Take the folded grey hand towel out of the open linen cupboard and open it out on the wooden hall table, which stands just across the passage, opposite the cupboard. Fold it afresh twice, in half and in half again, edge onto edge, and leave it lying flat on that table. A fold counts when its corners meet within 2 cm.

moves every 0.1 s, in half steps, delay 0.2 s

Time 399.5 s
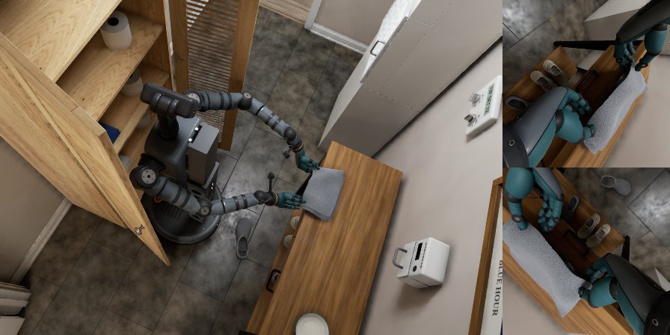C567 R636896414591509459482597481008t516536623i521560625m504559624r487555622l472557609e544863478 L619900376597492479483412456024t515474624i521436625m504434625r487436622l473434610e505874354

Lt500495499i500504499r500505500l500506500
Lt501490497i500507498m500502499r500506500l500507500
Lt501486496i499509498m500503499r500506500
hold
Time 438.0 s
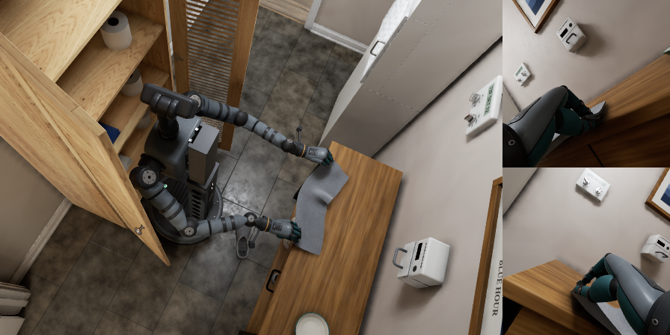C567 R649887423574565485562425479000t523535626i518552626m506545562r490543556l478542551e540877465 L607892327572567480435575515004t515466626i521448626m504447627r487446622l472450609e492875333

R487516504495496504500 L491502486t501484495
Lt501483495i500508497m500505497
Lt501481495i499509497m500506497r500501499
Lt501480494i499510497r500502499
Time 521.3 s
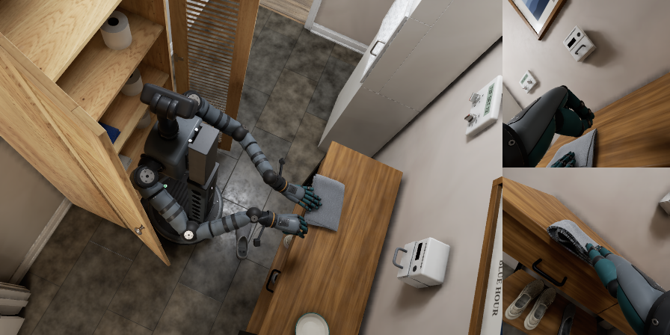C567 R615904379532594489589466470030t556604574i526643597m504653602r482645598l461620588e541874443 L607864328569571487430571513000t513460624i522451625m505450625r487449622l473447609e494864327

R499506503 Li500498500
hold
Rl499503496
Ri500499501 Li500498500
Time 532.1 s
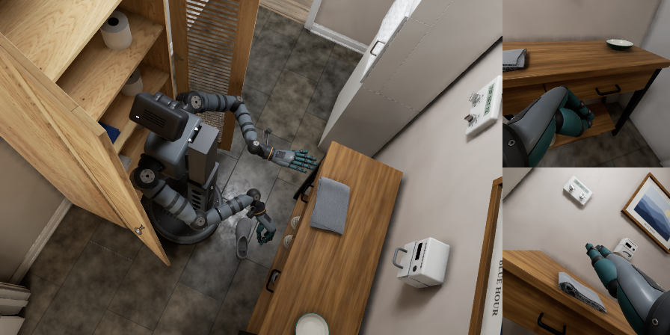C567 R610876408572564475561423479030t556604574i527643596m504653602r483644598l460623585e536876482 L570913330477579443407499536000t513460624i522451625m505450625r487449622l473447609e501868340

L437590508513514522500e497506504
L423596507514518524500e497508504
L409598505515522526500e499508503
L394596498512528530500e497510504
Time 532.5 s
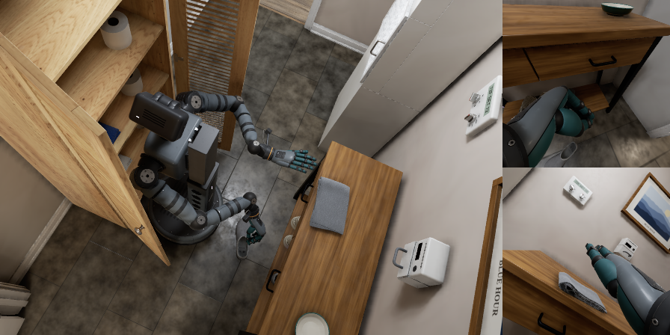C567 R610876408572564475561423479030t556604574i527643596m504653602r483644598l460623585e536876482 L557931332460579453412482544000t513460624i522451625m505450625r487449622l473447609e501870340

L382588491510536529500e497514504
L374578488505542529500e495512503
L370566484500546527500e495510504
L368554480496550524500e495510503
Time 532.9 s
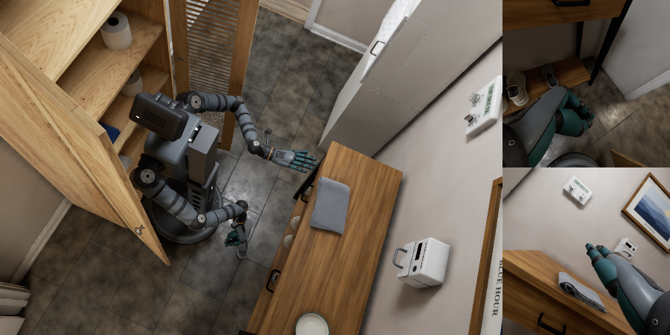C567 R610876408572564475561423479030t556604574i527643596m504653602r483644598l460623585e536876482 L531951332433569472433461563000t513460624i522451625m505450625r487449622l473447609e499872340

L371540478490554520500e492512502
L378530478485556519500e492512502
L386520476478556515500i500498500e494512501
L398510474474556511500e493510499
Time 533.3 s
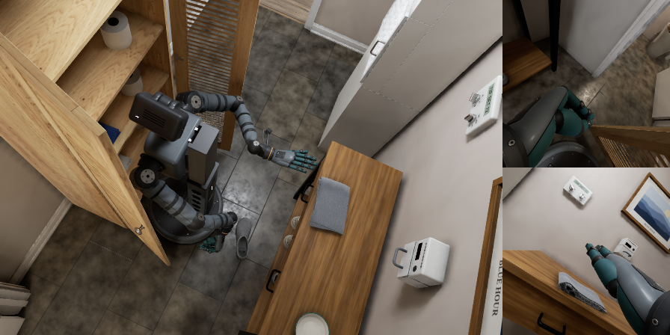C567 R610876408572564475561423479030t556604574i527643596m504653602r483644598l460623585e536876482 L502960328417556498470458586000t513460624i522451625m505450625r487449622l473447609e498875340

L411504477472554507500e493510499
L425502479470550503500i500498500e494510501
L438502477467548501500e494510501
L449500478468544498500e493510499
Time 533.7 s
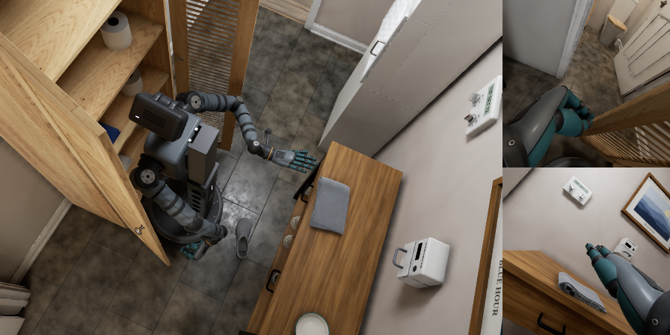C567 R610876408573564475561423479030t556604574i527643596m504653602r483644598l460623585e536876482 L480962323419553524515480597000t513460624i522451625m505450625r487449622l473447609e496877339

L462500481470538497500e492508502
L469500482471532496500e493506499
L477500485473528495500e495504498
L484498486477524494500e496504497
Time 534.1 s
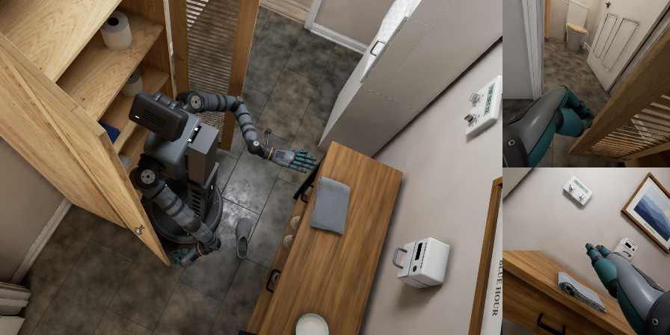C567 R610876408572564475561423479030t556604574i527643596m504653602r483644598l460623585e536876482 L473962320427561532539499592000t513460624i522451625m505450625r487449622l473447609e494878339

L489500487481518494500e497504499
L492500488485514496500e496506502
L495500494490510498500
L497500499495504498500
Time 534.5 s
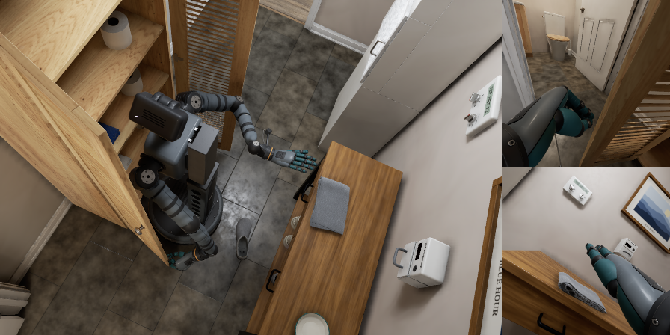C567 R610876408572564475561423479030t556604574i527643596m504653602r483644598l460623585e536876482 L471963316435569533554511583000t513460624i522451625m505450625r487449622l473447609e494878339

L497500499
L498498501500500500500
L498498501
hold
L497500499t501497499i501497501l499499500
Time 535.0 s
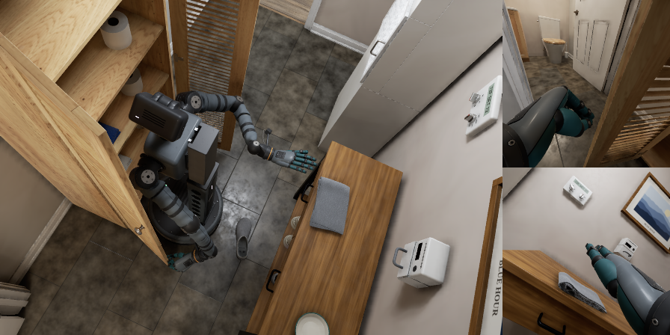C567 R610876408572564475561423479030t556604574i527643596m504653602r483644598l460623585e536876482 L471963316436570532555512583000t513460624i522451625m505450625r487449622l473447609e493879338

L496500493t500505500i502489502m499493501r499492501l498493501
L496502491t500519501i503478502m499481501r500483501l498483501
L494502496t500527501i501474501m500474500r500478500l499477500
L492502502499500498500t501522500i500477499r501485499l501483500
L493504504i498486498m500488499r501491499l501490499
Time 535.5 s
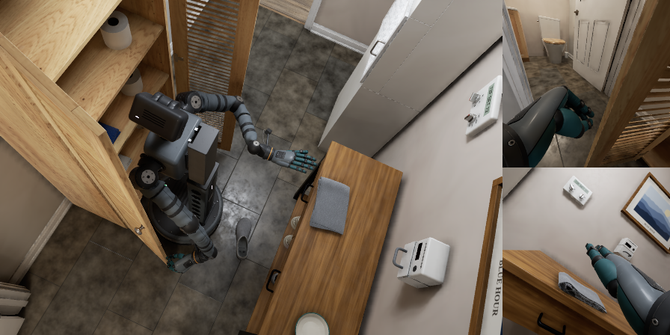C567 R610876408572564475561423479030t556604574i527643596m504653602r483644598l460623585e536876482 L470963315436569533555512583016t513469624i524439628m504439626r487438623l471437611e492880338

L494504505i498494499r500493499l501494499
L493504508t501500500i498499499l501496499
L494504505
L495504504
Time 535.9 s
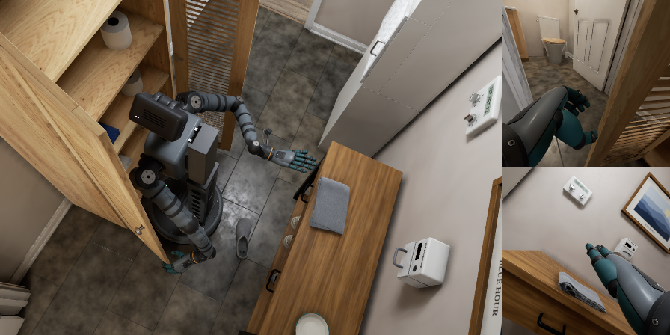C567 R610876408572564475561423479030t556604574i527643596m504653602r483644598l460623585e536876482 L469965316436570532555512583050t514486624i522421626m504422625r488423621l472421609e492879338

L494502505i500501500
L492502506t500499500
L492504506
L490504507
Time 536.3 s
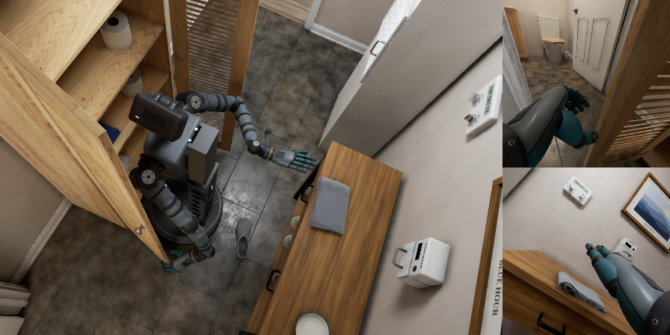C567 R610876408572564475561423479030t556604574i527643596m504653602r483644598l460623585e536876482 L468965317436570532555512583048t515485624i521422626m504422625r487422621l473420609e492880338

L490502507
hold
L498500501
hold
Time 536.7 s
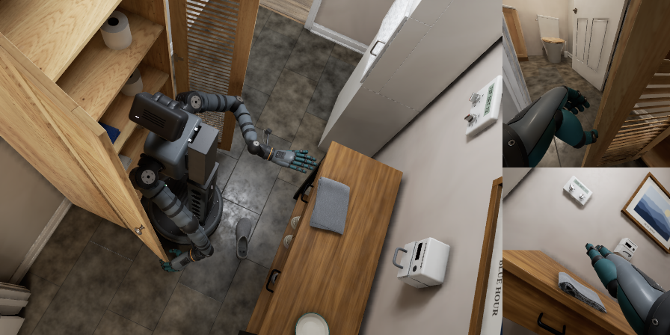C567 R610876408573564475561423479030t556604574i527643596m504653602r483644598l460623585e536876482 L466966318436570532555512583048t515484624i521422626m504422625r487422621l473420609e492879338

hold
hold
L497500504
L492502506
L486502512
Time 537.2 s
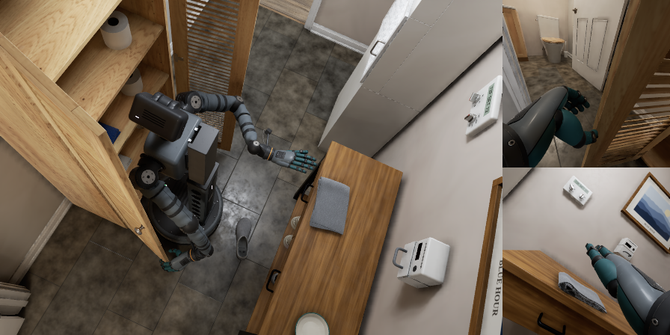C567 R610876408572564475561423479030t556604574i527643596m504653602r483644598l460623585e536876482 L466966318436570532555512583048t515484624i521422626m504422625r487422621l473420609e492880338

L479502517
L477504520
L477504520e501494493
L476502519
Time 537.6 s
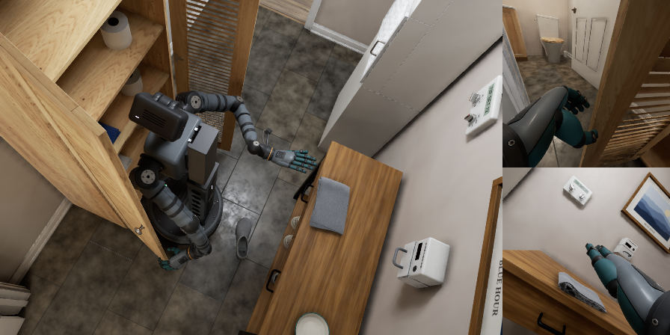C567 R610876408572564475561423479030t556604574i527643596m504653602r483644598l460623585e536876482 L463967321436570532555512583048t515484624i521422626m504422625r487422621l473420609e494878338

L479500517
L483498515
hold
hold
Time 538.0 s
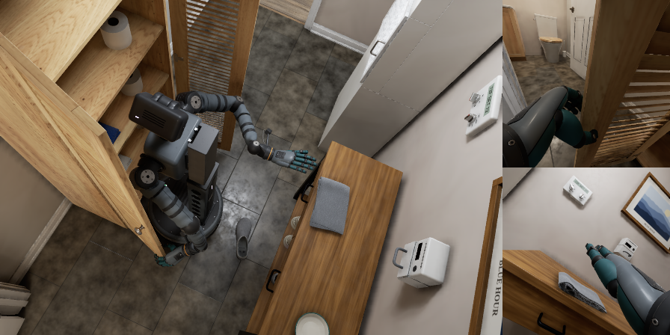C567 R610876408572564475561423479030t556604574i527643596m504653602r483644598l460623585e536876482 L458967325436570532555512583048t515484624i521422626m504422625r487422621l473420609e494876337

L498500501
Lt500495500i500505500m500505500r500505500l500505500
hold
Li500505500m500505500l500505500
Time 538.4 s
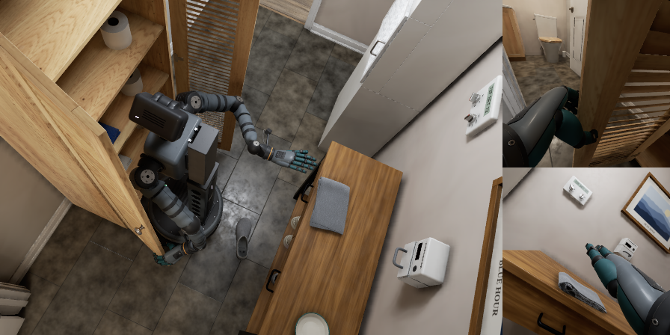C567 R610876408573564475561423479030t556604574i527643596m504653602r483644598l460623585e536876482 L458967325436570532555512583043t515482624i521424626m504424625r487424621l473422609e494876337

Lt500496500i500506500m500505500r500505500l500505500
Li500506500m500505500l500505500
Lt500496500i500506500m500505500r500504500l500505500
Lt500496500i500506500m500505500r500504500l500505500
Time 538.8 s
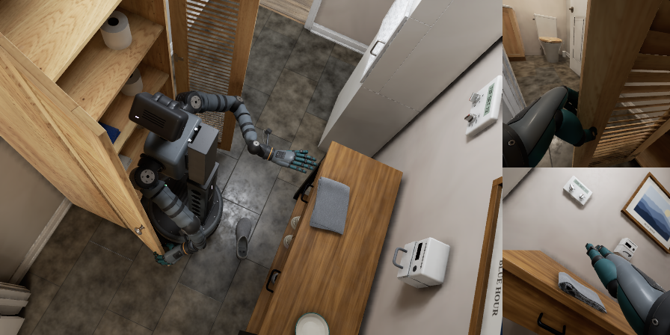C567 R610876408572564475561423479030t556604574i527643596m504653602r483644598l460623585e536876482 L458967325436570532555512583033t515478624i521431626m504430625r487429621l473428609e494876337

Lt500496500i500506500m500505500r500504500l500505500
Lt500496500i500506500m500505500r500504500l500505500
Lt500496500i500506500m500505500r500504500l500505500
Lt500496500i500506500m500505500r500504500l500505500
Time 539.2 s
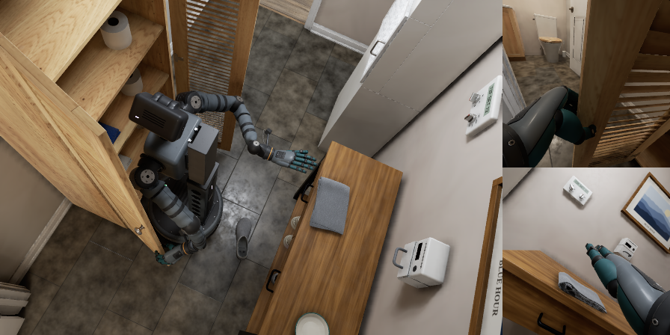C567 R610876408572564475561423479030t556604574i527643596m504653602r483644598l460623585e536876482 L458967325436570532555512583022t515474624i521438626m504436625r487434621l473434609e494876337

Lt500496500i500501499m500505500r500504500l500505500
Lt500496500i500500499m500505500r500504500l500505500
Lt499500500m500505500r500504500l500505500
Lt500496499i500505499m500501499r500508500l500505500
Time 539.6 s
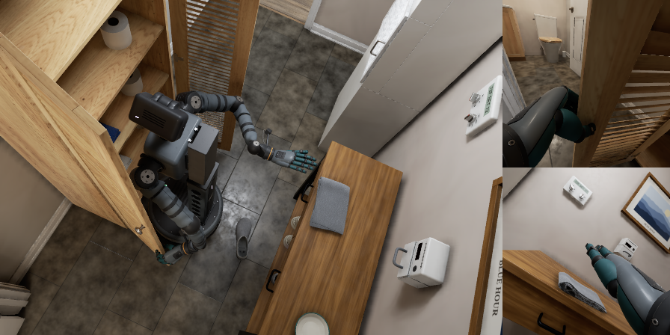C567 R610876408572564475561423479030t556604574i527643596m504653602r483644598l460623585e536876482 L458967325436570532555512583016t515471625i521440625m504441626r487439621l472441609e494876337

Lt500491498i499507499m500502498
Lt501486496i499508498r500502500
Lr501502499
Lt501486496m501503499r501503499l500501500
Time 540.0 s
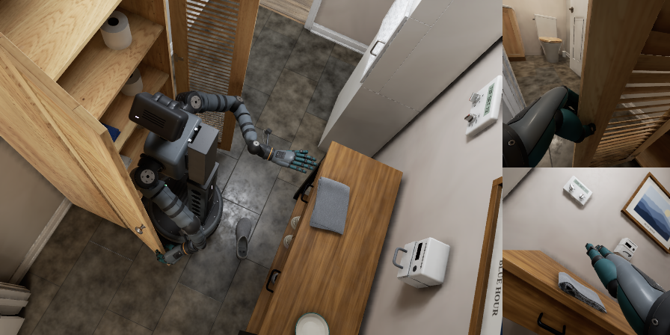C567 R610876408572564475561423479030t556604574i527643596m504653602r483644598l460623585e536876482 L458967325436570532555512582014t515471624i521442625m504442625r488442622l472445609e494876337

Lt501487497i500507498
Lr500503499
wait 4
L498502501
hold
hold
L500502504
L503502505500498500500m500502500r501504498
L504502509500496500500e498502501
L505502511500496500500e498502501
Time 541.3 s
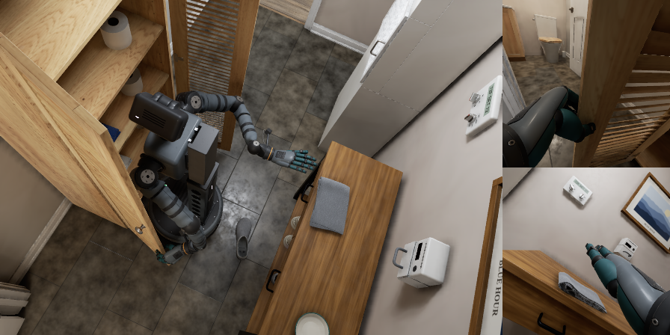C567 R610876408572564475561423479030t556604574i527643596m504653602r483644598l460623585e536876482 L458967326436570532555512583014t515471625i521442626m504442625r487442622l472446609e494877337

L507500514500494500500m500502499r500503499e502500504
L508500516500494500500e504500507
L509502518502494499500e504500509
L508502516500492500500e502502508
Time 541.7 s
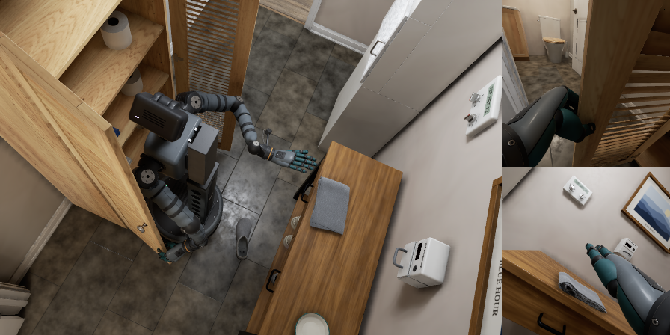C567 R610876408573564475561423479030t556604574i527643596m504653602r483644598l460623585e536876482 L460967328435570530552512585014t515471625i521442626m504442626r487442622l472446609e495877338

L509500518499492498500
L508500516499494498500
L508502516500494500500e502504508
L507502514500494500500e498506505
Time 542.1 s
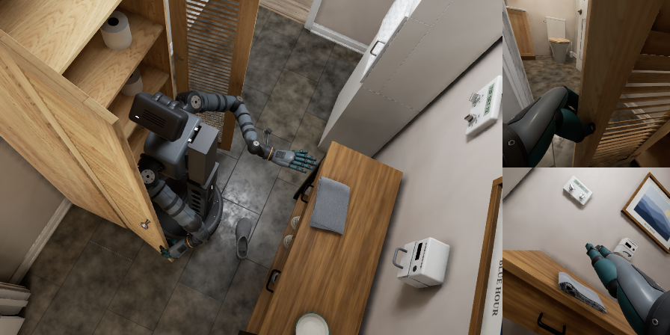C567 R610876408573564475561423479030t556604574i527643596m504653602r483644598l460623585e536876482 L462967331434570526547512587014t515471625i521442626m504441626r487442622l472446609e496876339

L505502511500494500500e496504502
L504502509
L504502507500498500500
L503500505502498499500
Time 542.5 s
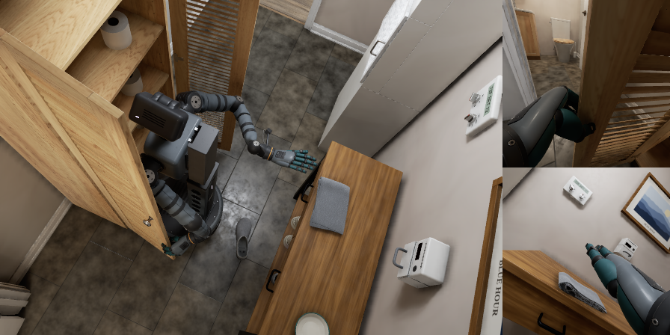C567 R610876408572564475561423479030t556604574i527643596m504653602r483644598l460623585e536876482 L464967334432570523543513589014t515471625i521442626m504441626r487442622l472446609e496877340

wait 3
Lt500494499i500504499m500501500r500502499
Lt500499500i500500501m500501500r500500501
Lt500501500i500499500m500499500r500499500l500499500
Lt500501500i500498500m500498500r500498500l500498500
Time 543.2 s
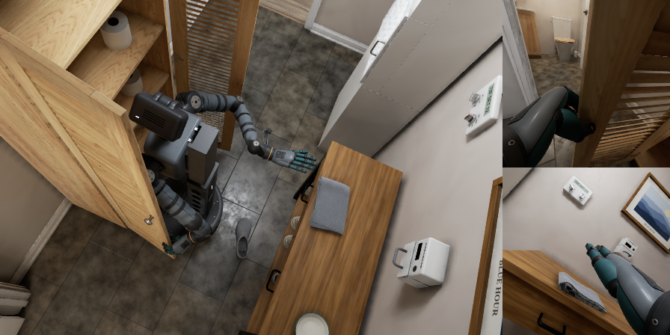C567 R610876408572564475561423479030t556604574i527643596m504653602r483644598l460623585e536876482 L464967335432570523543512590016t516472625i521441626m504441626r487441623l472446609e496877340

Lt500502500i500498499m500497500r500497499l500497500
Lt500502500i500497500m500496500r500497500l500496500
Lt500508499i500490499m500490499r500491500l500489500
Lt500511499i500485499m500487499r500485500l499483501
Lt500511500i500485500m500486500l500481500
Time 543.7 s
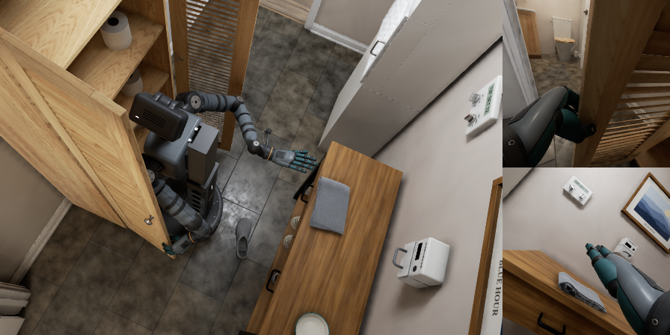C567 R610876408572564475561423479030t556604574i527643596m504653602r483644598l460623585e536876482 L464967334432570523543512590021t515474625i521439626m504438626r487438622l472442609e496877340

Lt500505500r500490499l500486500
L498500501
hold
hold
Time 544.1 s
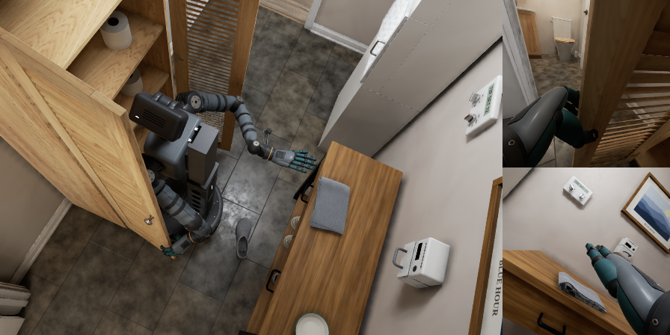C567 R610876408572564475561423479030t556604574i527643596m504653602r483644598l460623585e536876482 L464967335432570523543512590047t515485625i521423626m504423625r487423622l472422610e496877340

hold
L504500498e494504496
L513498491e493504495
L523494484e495504494
L532492480e493504495
